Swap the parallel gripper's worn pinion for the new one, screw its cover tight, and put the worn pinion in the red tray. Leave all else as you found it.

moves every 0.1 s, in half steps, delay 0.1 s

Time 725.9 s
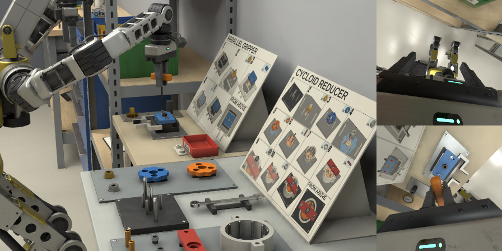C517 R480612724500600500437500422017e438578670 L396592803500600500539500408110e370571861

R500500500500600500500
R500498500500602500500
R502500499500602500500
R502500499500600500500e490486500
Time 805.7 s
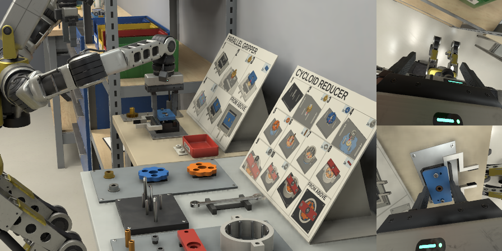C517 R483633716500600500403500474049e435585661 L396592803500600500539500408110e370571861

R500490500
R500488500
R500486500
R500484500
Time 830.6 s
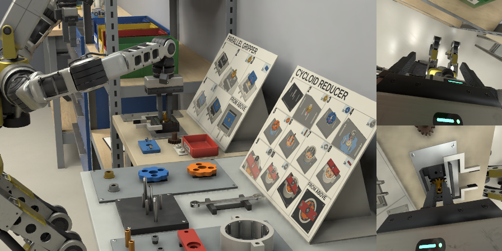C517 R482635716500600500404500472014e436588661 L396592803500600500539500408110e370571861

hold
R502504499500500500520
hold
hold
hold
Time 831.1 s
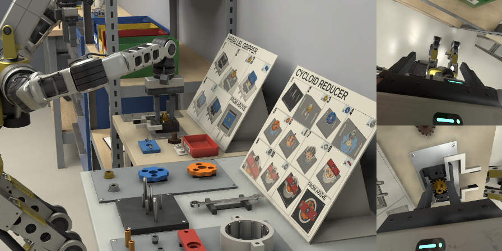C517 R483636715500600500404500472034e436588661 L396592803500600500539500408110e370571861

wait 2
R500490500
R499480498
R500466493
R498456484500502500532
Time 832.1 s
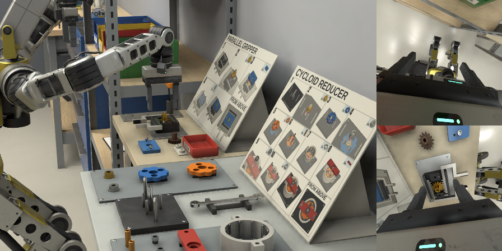C517 R481625706500600500404500473066e431590654 L396592803500600500539500408110e370571861

R484508433e468524462
R484510433500502500500
R483516434
R484520436
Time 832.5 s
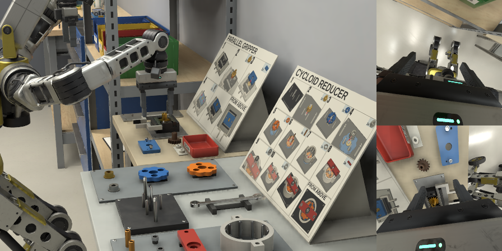C517 R477627691500600501404501473066e424597646 L396592803500600500539500408110e370571861

R483526438
R484530443
R488536452498502501500
R493540463
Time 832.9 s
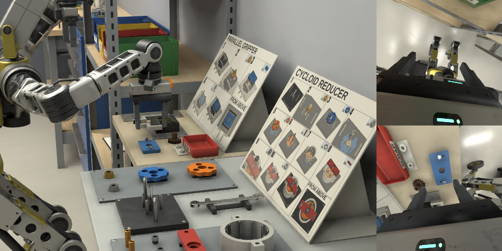C517 R474633677500600501404501474066e417606640 L396592803500600500539500408110e370571861

R495534479
R497524492
R499512498
hold
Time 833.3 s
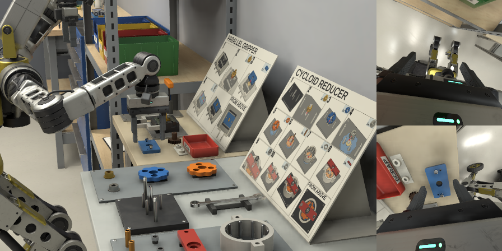C517 R473640673500600500403500474066e415609639 L396592803500600500539500408110e370571861

hold
R500502500500500500493
R500506500
R500510500
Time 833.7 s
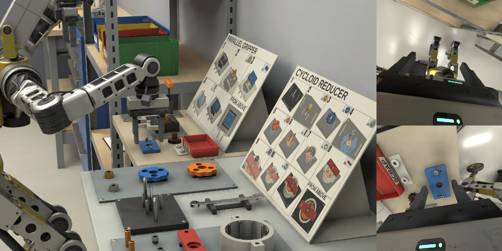C517 R473641673500600500403500474059e415610639 L396592803500600500539500408110e370571861

R500514500
R500514500
R500512500
R500510500
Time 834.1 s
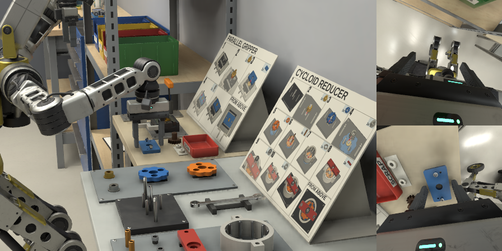C517 R473643673500600500403500474059e414611638 L396592803500600500539500408110e370571861

R500508500
hold
hold
R500500500500500500460
R500500500500500500460
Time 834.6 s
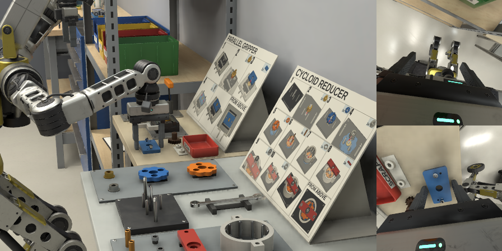C517 R473645673500600500403500474059e414611638 L396592803500600500539500408110e370571861

R500500500500500500460
R500500500500500500490
R500500500500500500490
R500500500500500500490
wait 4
R500498500
R502496499
R500492500
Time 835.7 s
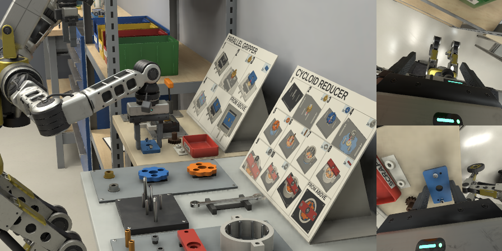C517 R473644673500600500403500474049e414611638 L396592803500600500539500408110e370571861

R500488500
R500486500
R500484500
R500484500
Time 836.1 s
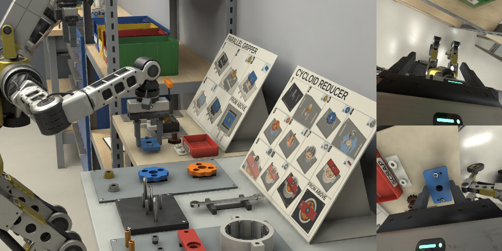C517 R473642673500600500403500474049e414610638 L396592803500600500539500408110e370571861

R500482500
R501474502
R502464506
R503454510
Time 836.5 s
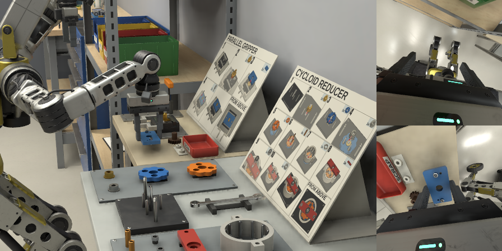C517 R474636674500600500403500474049e416608639 L396592803500600500539500408110e370571861

R504448519
R508454531
R510464542e520460518
R513474550
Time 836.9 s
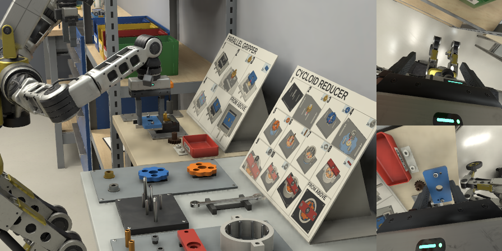C517 R475626680500600500403500474049e421601643 L396592803500600500539500408110e370571861

R514480554
R512488555
R512494555
R512498555
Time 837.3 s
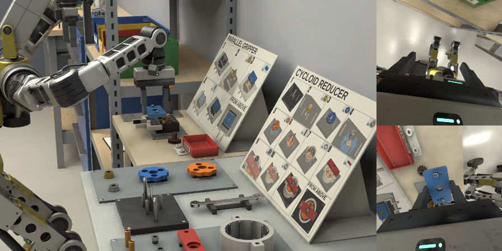C517 R478623692500600500403500474049e426593649 L396592803500600500539500408110e370571861

R514500554
R513502557
R514506558
R513510557e521476534
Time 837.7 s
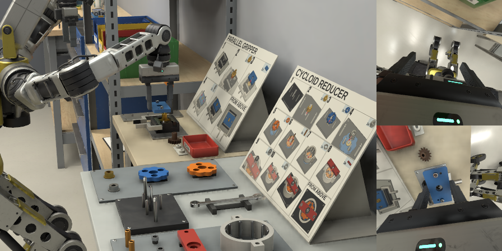C517 R480624705500600500403500474049e432588656 L396592803500600500539500408110e370571861

R513516552
R510520542
R506522530
R503520518
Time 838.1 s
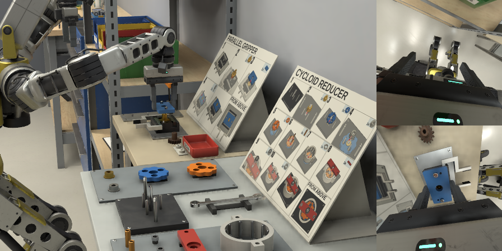C517 R482628714500600500403500474049e435586661 L396592803500600500539500408110e370571861

R500514507
R501506502
hold
R500500500
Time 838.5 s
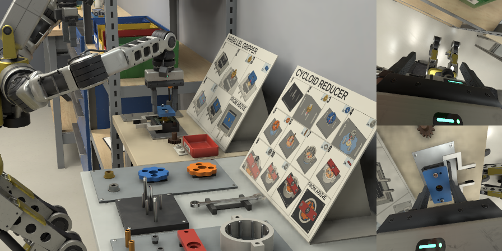C517 R483630716500600500403500474049e436586662 L396592803500600500539500408110e370571861

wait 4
R497500500
hold
hold
R500500500
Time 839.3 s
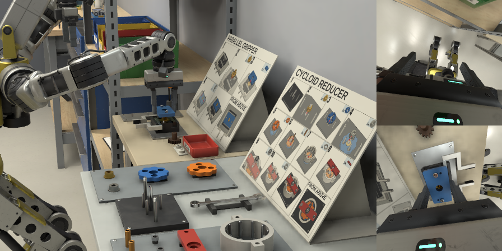C517 R482631716500600500403500474049e436587661 L396592803500600500539500408110e370571861

R500502500
R500504500
R500504500
R500506500
R498506501
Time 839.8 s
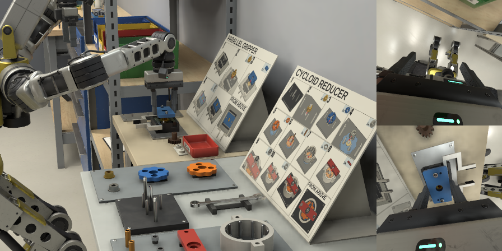C517 R482632716500600500403500474049e436587661 L396592803500600500539500408110e370571861

R498506501
R500506500
hold
R500502500
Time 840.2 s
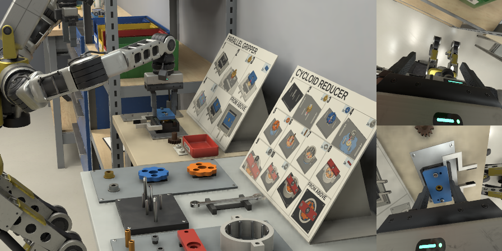C517 R482633716500600500403500474049e436587661 L396592803500600500539500408110e370571861

hold
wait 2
R500500500
R502502499
R500502500
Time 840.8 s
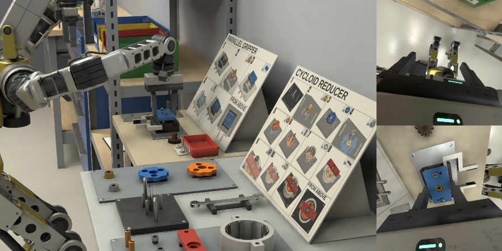C517 R482633716500600500403500474049e436588661 L396592803500600500539500408110e370571861

R500502500
R498502501
R500504500
R500504500
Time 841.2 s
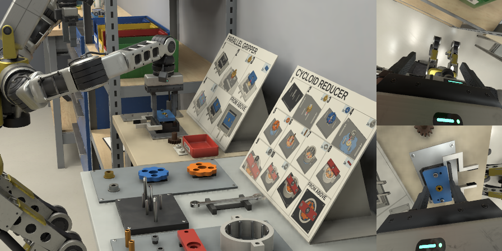C517 R482634716500600500403500474049e436588661 L396592803500600500539500408110e370571861

hold
R500500500
R500502500
R500504500
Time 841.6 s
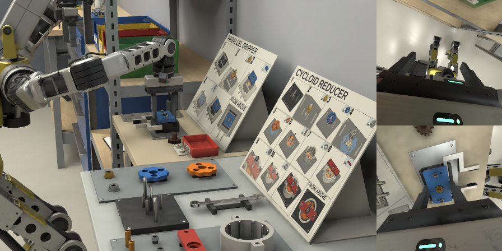C517 R482635716500600500403500474049e436588661 L396592803500600500539500408110e370571861

hold
R500502500
R500502500
hold
R500502500
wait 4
R500500500500500500515
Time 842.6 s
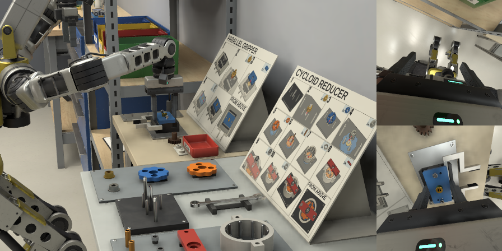C517 R482636716500600500403500474049e436588661 L396592803500600500539500408110e370571861

hold
hold
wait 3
R500494500
R502486499
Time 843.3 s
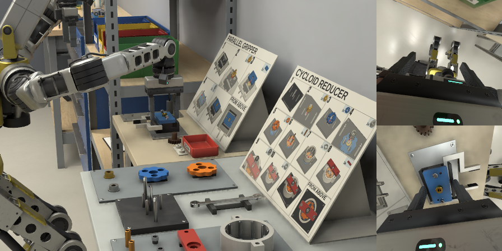C517 R482636716500600500403500474064e436588661 L396592803500600500539500408110e370571861

R504472502
R506462508502500499500
R510458517
R516460526
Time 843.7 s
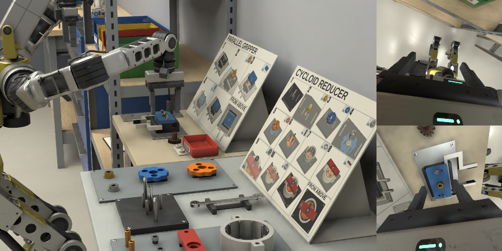C517 R483630716500600500403500474064e437587662 L396592803500600500539500408110e370571861

R517466537e513470540
R516476547
R513486552502502499500
R509494555
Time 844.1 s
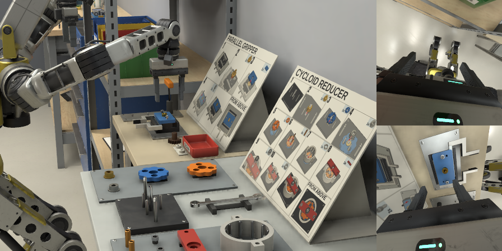C517 R487622726500600501403500474064e441580673 L396592803500600500539500408110e370571861

R508498556
R504500558
R499502557502500499500
R494504558
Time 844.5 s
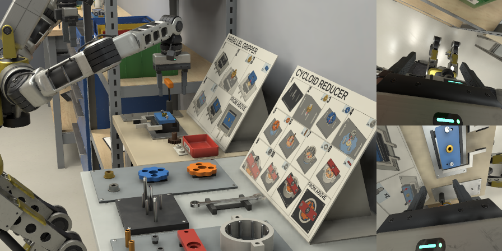C517 R488622738500600501403501475064e444578683 L396592803500600500539500408110e370571861

R492508557
R490510556502502499476
R490508549e503492532
R492506540
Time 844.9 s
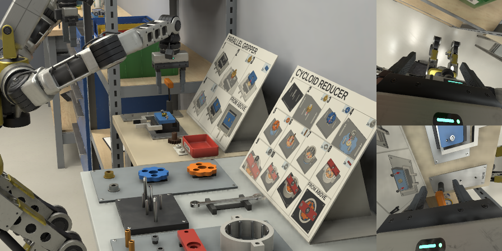C517 R486623750501600502403502476050e446578689 L396592803500600500539500408110e370571861

R495504531
R497504520
hold
hold
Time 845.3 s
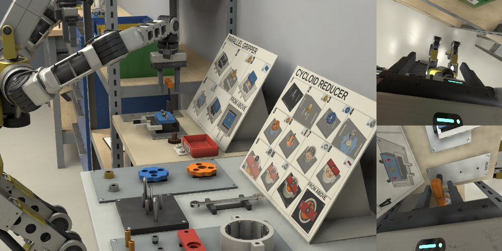C517 R485624757501600502403502476040e446577695 L396592803500600500539500408110e370571861

hold
hold
R500500503500500500488
R498500504
hold
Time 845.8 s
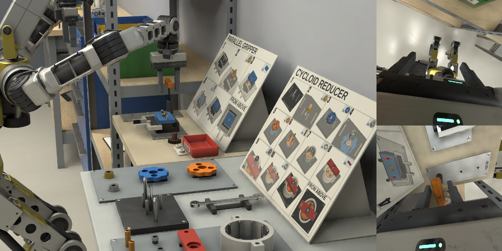C517 R485624757501600502403502476028e446577695 L396592803500600500539500408110e370571861

hold
R500500500502500499472
hold
R500500500500500500500
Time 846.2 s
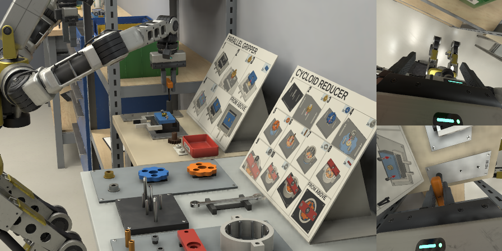C517 R484624757502600503403502476017e446577694 L396592803500600500539500408110e370571861

hold
hold
hold
R500498500
R500494500
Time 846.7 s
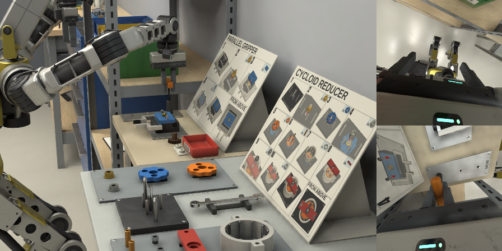C517 R484624757502600503403502476017e446577694 L396592803500600500539500408110e370571861

R500486500
R500480500
R498474501
R498470501
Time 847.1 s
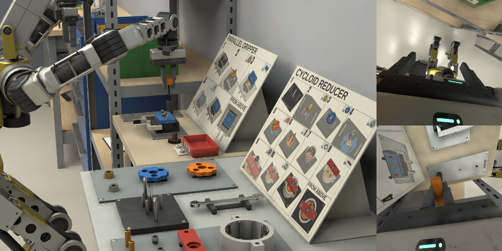C517 R484620757502600503403502476017e445576695 L396592803500600500539500408110e370571861

R498466501
R497466500
R497468500
R500472500
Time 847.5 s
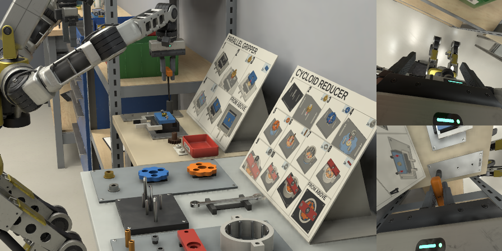C517 R484613757502600503403502476017e444573697 L396592803500600500539500408110e370571861

R500482500500498500500
R500490500500494500500
R500492497500490500500
R500492493500484500500
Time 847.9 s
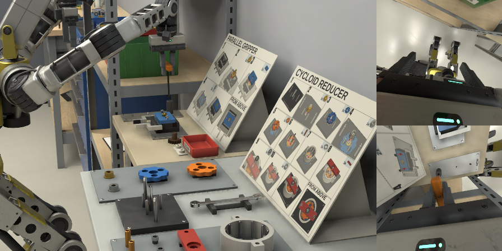C517 R484610757501600503404502472017e444573697 L396592803500600500539500408110e370571861

R498492487499478498500
R497490482499474498500
R499490478498470501500
R498494477498468501500
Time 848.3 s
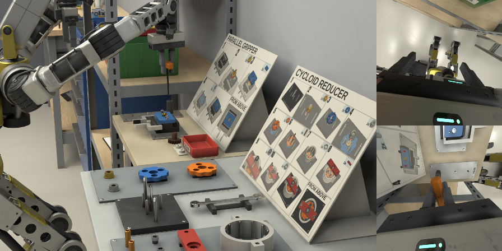C517 R484608754502600503410503456017e444573695 L396592803500600500539500408110e370571861

R495496476500466500500e495496479
R494494475500464500500e494496477
R495494476500464500500
R497498475498466501500
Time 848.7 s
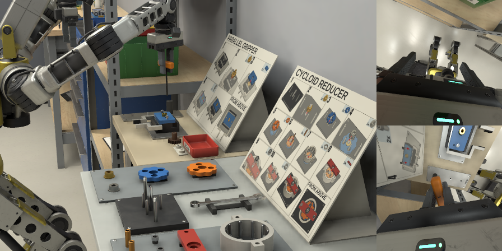C517 R483607748501600503428502431017e443573690 L396592803500600500539500408110e370571861

R497498475498466501500
R497498475499466498500
R497498475499466498500
R497498475498464501500
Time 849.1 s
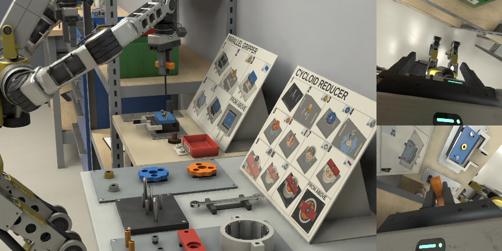C517 R482606743501600502445502416017e443574687 L396592803500600500539500408110e370571861

R495500476498464501500
R497500475500466500500
R497500475500466500500
R497502475498466501500
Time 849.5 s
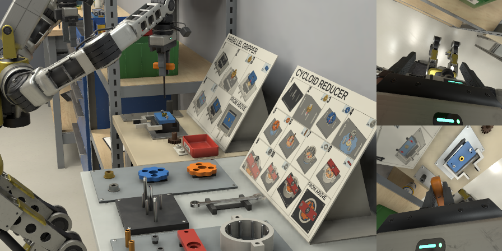C517 R482606737500600502470502405017e442576682 L396592803500600500539500408110e370571861

R497504475497464500500e491498480
R499504474499464498500e485492479
R496502473500466500500e488498479
R496502473500466500500e492506479
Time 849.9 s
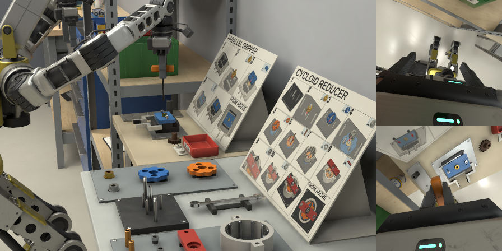C517 R481607731500600501500501400017e440577676 L396592803500600500539500408110e370571861

R497504475500466500500
R498508477498466501500
R498512480498468501500
R497512482500472500500
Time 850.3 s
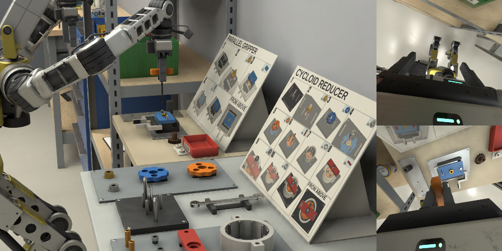C517 R481609726500600500526500403017e439579672 L396592803500600500539500408110e370571861

R499510488500478500500
R500510493500482500500
R499508498499488498500
R500504500500494500500
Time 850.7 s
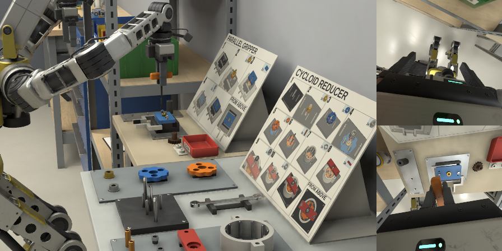C517 R480611724500600500539500408017e439581670 L396592803500600500539500408110e370571861

hold
R500500500500498500500
hold
hold
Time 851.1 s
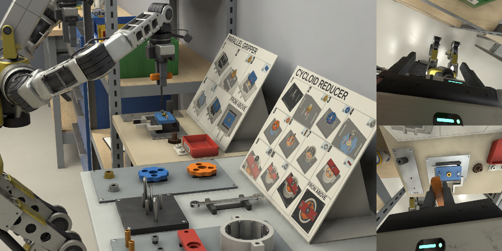C517 R480611724500600500541500409017e439581670 L396592803500600500539500408110e370571861

hold
R502502499
R503504498
hold
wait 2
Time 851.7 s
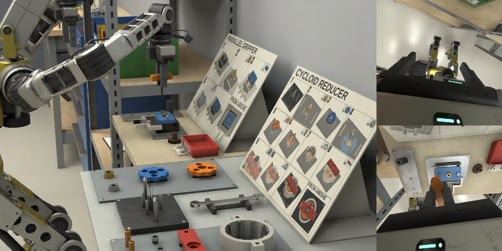C517 R481612724500600500541500409017e439582670 L396592803500600500539500408110e370571861

hold
R499500498
R500502497
R502502499
R500504500
R500506500
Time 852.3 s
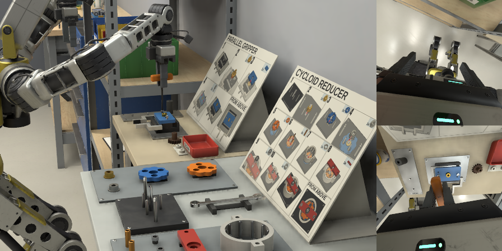C517 R481612723500600500541500409017e439582670 L396592803500600500539500408110e370571861

R500508500
hold
R501510502
hold
hold
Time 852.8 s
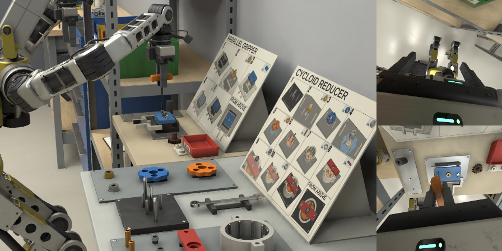C517 R481612724500600500541500409017e439582670 L395592803500600500539500408110e370571861

hold
R502506499
R503502500
R503500500
R501498502
hold
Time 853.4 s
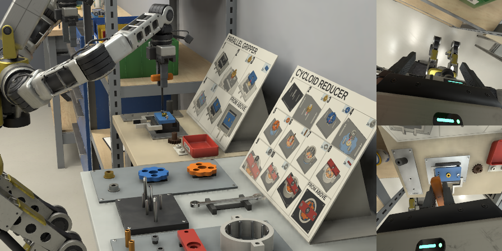C517 R481612724500600500541500409017e440582670 L396592803500600500539500408110e370571861

R498496501
R497498502
hold
R500502500
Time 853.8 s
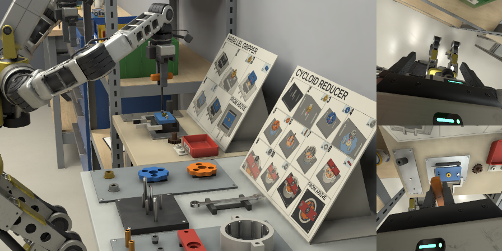C517 R481612724500600500541500409017e440581670 L396592803500600500539500408110e370571861

hold
R499502498
hold
hold
